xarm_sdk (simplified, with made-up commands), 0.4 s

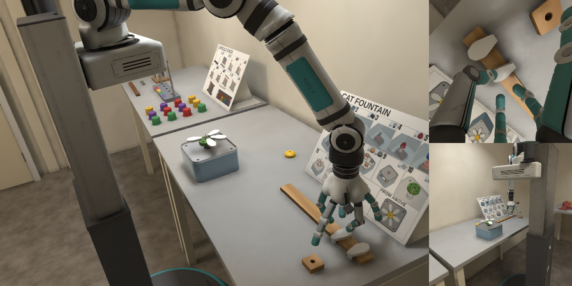R 424 -477 59, -1 1 -100, 11 99 1, 41, tips 0 -22 147, 112 -36 130, 18 25 147, -19 26 147, -86 -28 147. Base. Camera -122 -983 686, 36 82 -45, 87 -46 -14
arm.set_servo_cartesian([424.2, -477.2, 59.3, 179.7, -0.4, 173.7])
arm.set_gripper_position(220)
arm.move_thumb(0.0, -22.0, 147.0)
arm.move_index(111.6, -36.4, 129.5)
arm.move_middle(17.8, 24.8, 146.8)
arm.move_ring(-19.3, 26.5, 146.9)
arm.move_little(-85.8, -28.0, 146.8)
base.move(0.0, 0.0, 0.0)

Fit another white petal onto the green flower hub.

arm.set_servo_cartesian([425.0, -479.1, 50.0, 179.9, -0.2, 173.7])
arm.move_index(111.5, -36.5, 129.6)
arm.move_middle(17.8, 24.9, 146.8)
arm.move_ring(-19.3, 26.6, 146.8)
arm.move_little(-86.0, -28.2, 146.3)
base.move(0.0, 0.1, 0.0)
